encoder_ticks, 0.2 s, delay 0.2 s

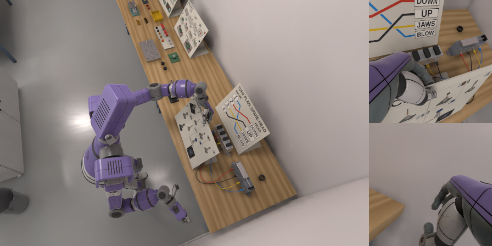R joints -2 20 11 126 -35 -75 79, 365 -454 80, 40 -36 -84, 22 -85 47, 16, tips 17 25 107, 17 69 108, 6 44 74, -10 40 66. L joints 94 22 -54 54 89 -86 46, 593 51 268, -49 -63 -61, -82 10 56, 0, tips 17 -51 122, 22 -64 124, 5 -62 122, -12 -60 120. Torso joints 499. Base. Camera 293 -533 1514, 13 44 -89, 97 -24 2
2020,2280,2171,3478,1645,1192,2946,16,17,25,107,17,69,108,6,44,74,-10,40,66,3117,2293,1436,2658,3062,1069,2571,0,17,-51,122,22,-64,124,5,-62,122,-12,-60,120,499,0,0,2048

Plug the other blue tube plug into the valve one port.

2019,2280,2171,3478,1645,1192,2946,17,18,25,107,17,69,108,6,44,74,-10,41,66,3112,2293,1451,2639,3070,1085,2540,0,20,-81,103,20,-41,114,5,-57,120,-12,-57,119,499,0,0,2048
